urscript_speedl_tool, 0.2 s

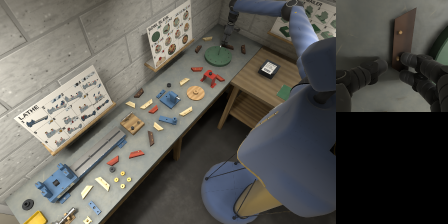R 516 1218 1515, -1 100 -1, -47 -1 -88, 19, tips 0 -19 175, 15 23 176, -15 23 176. Base. Camera 2106, 0 84 54, 100 0 0

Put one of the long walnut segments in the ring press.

speedl(in_tool([0.021, 0.013, -0.097, -0.01, 0.01, 0.00]), a=5)
rq_move(216)
set_thumb([0.000, -0.016, 0.007])
set_index([0.000, 0.009, 0.004])
set_middle([0.000, 0.008, 0.004])
set_base([0.000, 0.000, 0.00])
